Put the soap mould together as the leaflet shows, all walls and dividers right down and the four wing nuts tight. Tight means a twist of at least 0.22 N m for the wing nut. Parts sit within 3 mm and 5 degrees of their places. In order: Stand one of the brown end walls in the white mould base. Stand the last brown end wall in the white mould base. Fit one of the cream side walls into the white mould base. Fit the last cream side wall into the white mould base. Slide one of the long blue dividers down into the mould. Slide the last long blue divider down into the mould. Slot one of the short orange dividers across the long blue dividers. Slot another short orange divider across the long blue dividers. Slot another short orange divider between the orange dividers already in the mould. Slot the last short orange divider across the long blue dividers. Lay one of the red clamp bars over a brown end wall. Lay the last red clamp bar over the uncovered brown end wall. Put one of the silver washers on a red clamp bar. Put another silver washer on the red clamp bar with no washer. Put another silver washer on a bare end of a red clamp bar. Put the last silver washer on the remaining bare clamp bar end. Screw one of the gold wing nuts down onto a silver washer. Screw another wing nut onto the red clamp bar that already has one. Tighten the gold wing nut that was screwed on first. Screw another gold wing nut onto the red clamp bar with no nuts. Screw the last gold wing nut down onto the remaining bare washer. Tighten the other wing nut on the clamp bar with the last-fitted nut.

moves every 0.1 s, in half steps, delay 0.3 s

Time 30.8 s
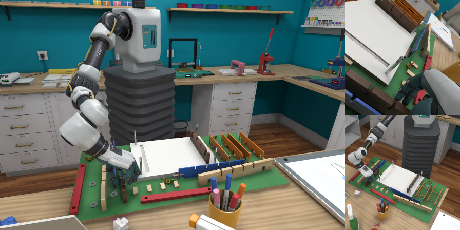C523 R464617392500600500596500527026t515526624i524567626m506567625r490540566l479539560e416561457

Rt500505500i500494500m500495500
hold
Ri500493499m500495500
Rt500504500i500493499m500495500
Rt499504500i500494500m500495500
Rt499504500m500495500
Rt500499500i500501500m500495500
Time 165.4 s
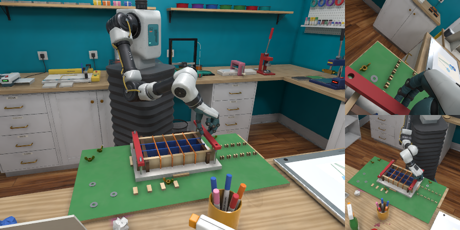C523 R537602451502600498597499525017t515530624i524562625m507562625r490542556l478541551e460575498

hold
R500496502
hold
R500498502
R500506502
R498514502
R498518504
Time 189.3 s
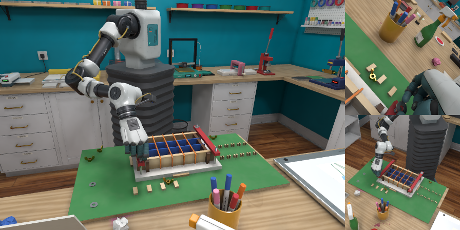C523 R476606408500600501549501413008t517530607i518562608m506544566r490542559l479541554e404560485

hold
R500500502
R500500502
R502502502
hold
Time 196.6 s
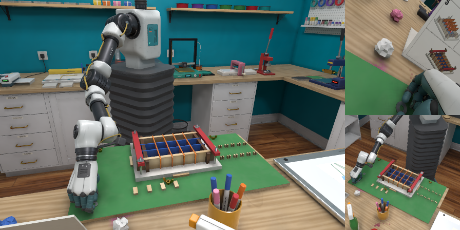C523 R444628377501600500511500401008t517530607i518562608m506543574r490540566l479539560e422561478

Rt500503499m500500497r500500497l501500497
Rm500500497
Rm500500497r500500497
Rm500500497r500500497l500501498
R502490504
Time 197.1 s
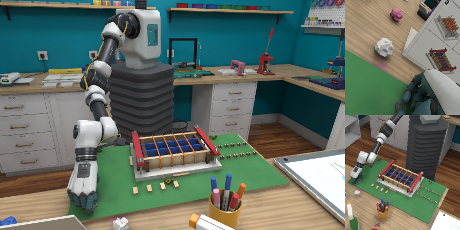C523 R444628377501600500511500401007t518531606i518562608m506544570r490540562l479539556e422561478

R502482504m500500497r500501498
R500466502
R500450502500500500500m500501498l500501499
R500426502
R500404504m500501500r499501499
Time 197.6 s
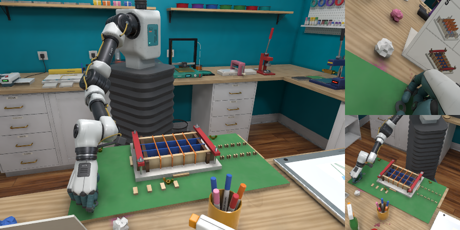C523 R444627377501600500511500401007t518531607i518562608m507544566r490540559l479540553e421560478

R502388504
R510390508500498500500
R539416522502492500500
R572450539502486500500
R596476548500482500500
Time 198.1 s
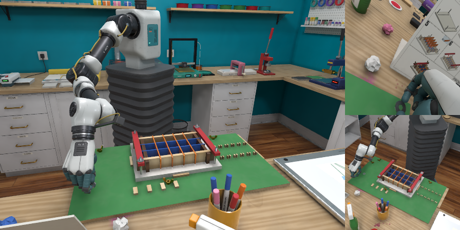C523 R444607377500600500511500401007t518531607i518562608m506545564r490542557l479541552e409552476

R600490550500482500500
R600496552500480500500
R602498552500480500500
R600498550500480500500
R600496550502482498500
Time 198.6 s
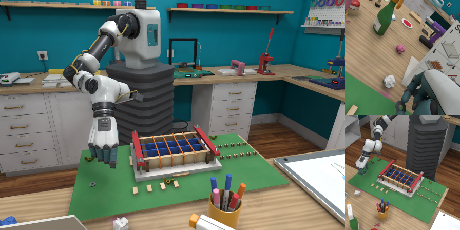C523 R462595386500600500523500403007t518531607i518562608m506545564r490542557l479541552e409553476

R600496552502482498500
R598498552500480500500
R600498554500480500500
R602496552500480500500
R600496552500480500500
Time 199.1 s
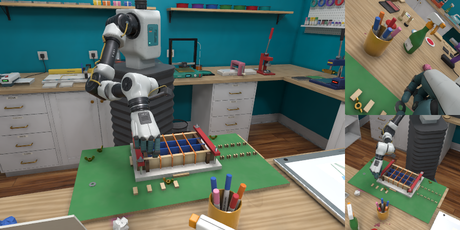C523 R489595399501600501540500408007t518531607i518562608m506545564r490542557l479541552e428565481

R600498552500482500500
R598498552500482500500
R600496552498480500500
R600498552498480500500
R594502550500482498500
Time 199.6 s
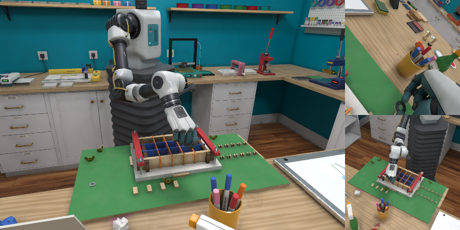C523 R515596412500600501556501417007t518531607i518562608m506545564r490542557l479541552e452572490

R568520539500488498500
R541538524500492500500
R516544511
R504532504
R498518504
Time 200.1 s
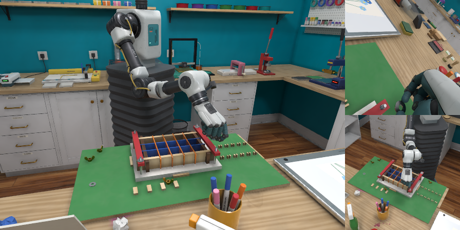C523 R540597424501600501568500427007t518531607i518562608m506545564r490542557l479541552e471570499

hold
hold
hold
R500496502
hold
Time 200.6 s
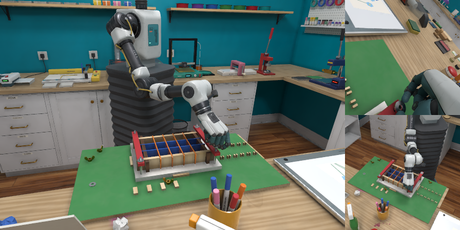C523 R542605425500600501569500428007t518531607i518562608m506545564r490542557l479541552e472571501

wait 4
R498496502
hold
hold
hold
R500498502498498500500
R502498502
R502500502
hold
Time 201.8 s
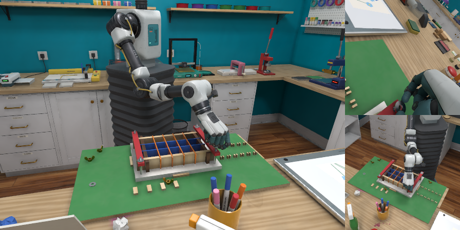C523 R542605425500600501569500428007t518531607i518562608m506545564r490542557l479541552e472571500

R500500504
hold
hold
hold
R500498502
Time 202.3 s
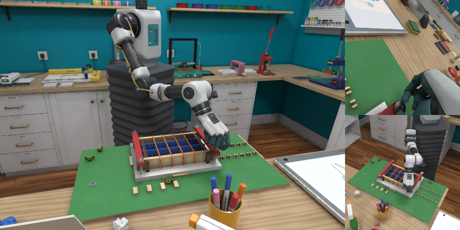C523 R542606425500600500570500429007t518531607i518562608m506545564r490542557l479541552e472571501

R500500500
R498502502
R498502502
R500504502
R500504502
R500506504
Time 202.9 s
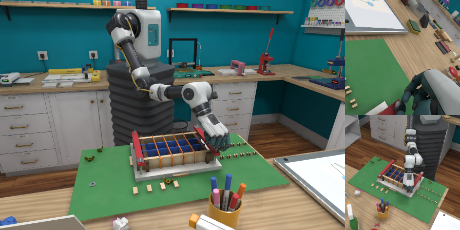C523 R542607425500600500570500429007t518531607i518562608m506545564r490542557l479541552e472571501

R500506504
hold
hold
hold
Rt499501499i500498499
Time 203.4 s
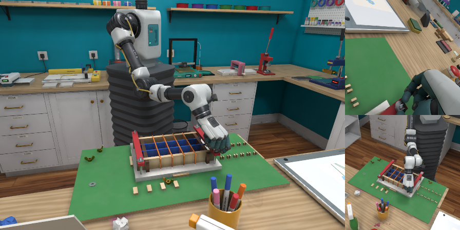C523 R542609425500600500570500429007t518531607i518562608m506545564r490542557l479541552e472571501

Rt499500500i500499500
Rt500498500i500502500
Rt500495501i500505500
Rt500494500i499507500m500499502r500500502l500500502
Rm500499505r500498503l500499502
Rt500498499m500499507r500499506l500498505
Ri500501499m500500506l500499503
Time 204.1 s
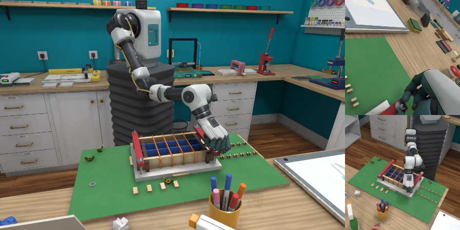C523 R542609425500600500570500429010t517529607i518563608m506545564r490542557l479541552e472571501

Rm500500505r500500504l500500503
Rl501500502
R498488502r500500502l501499502
R498474502r500500502l501500502
R498458502
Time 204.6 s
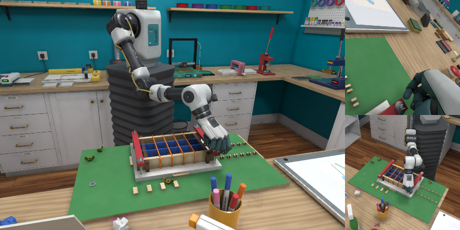C523 R542609425500600500570500429016t517525606i517569608m506544572r490540563l478539557e472571501

R498444502l500500501
R484444489500498500500
R459462470500496500500
R444480460500494500500
R443492462500494500500
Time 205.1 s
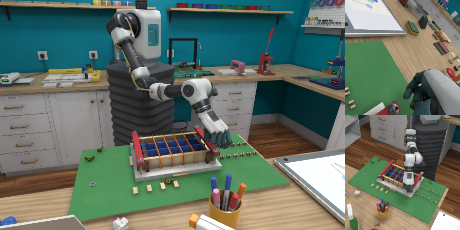C523 R542602425500600500570500429016t517525606i517569607m506544574r490540566l479539559e472571500

R461494474
R482496491500498500500
R498496502
hold
hold
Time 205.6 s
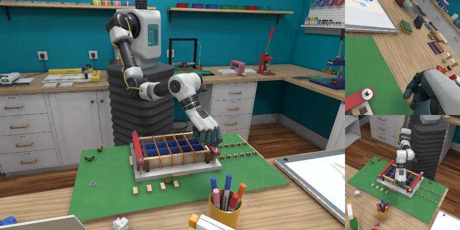C523 R530597416501600500573500431016t517525606i517569607m506544574r490540566l478539560e463569492

B499499496
B495496484
B490492467
B486489452
B482486442
